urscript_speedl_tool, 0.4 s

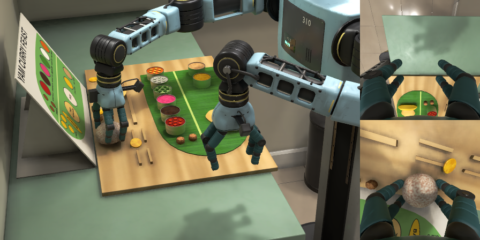R -207 803 1314, -8 100 -3, 45 0 -90, 59, tips 19 -38 131, 19 38 131, -19 37 131, -19 -37 131. L 87 714 1050, 0 100 0, -98 0 -20, 69, tips 18 43 131, 19 -43 131, -19 -43 131, -19 42 131. Base. Camera 843, -2 51 86, 100 3 0

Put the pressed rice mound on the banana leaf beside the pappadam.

speedl(in_tool([0.208, -0.035, -0.063, 0.03, 0.01, 0.46]), a=5) # right
rq_move(154) # right
set_thumb([0.000, 0.000, 0.000]) # right
set_index([0.000, 0.000, 0.000]) # right
set_middle([0.000, 0.000, 0.000]) # right
set_ring([0.000, -0.002, 0.002]) # right
speedl(in_tool([-0.001, 0.000, -0.001, 0.00, 0.00, 0.00]), a=5) # left
rq_move(96) # left
set_thumb([0.000, 0.000, 0.000]) # left
set_index([0.000, 0.000, 0.000]) # left
set_middle([0.000, 0.000, 0.000]) # left
set_ring([0.000, 0.000, 0.000]) # left
set_base([0.000, 0.000, 0.000])
